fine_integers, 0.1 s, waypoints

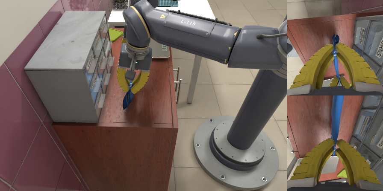R 594 -247 812, 18 -9 -98, 87 -46 20, 4. L 667 -107 812, 18 -9 -98, 86 -46 20, 3. Camera 840 357 1284, -30 -63 -72, -89 45 -2
59362,-24737,81234,25419,15322,1539,370,66717,-10714,81182,25502,15273,1592,263

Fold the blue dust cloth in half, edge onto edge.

59526,-24814,81515,25332,15266,1606,589,66948,-10819,81484,25408,15226,1607,509
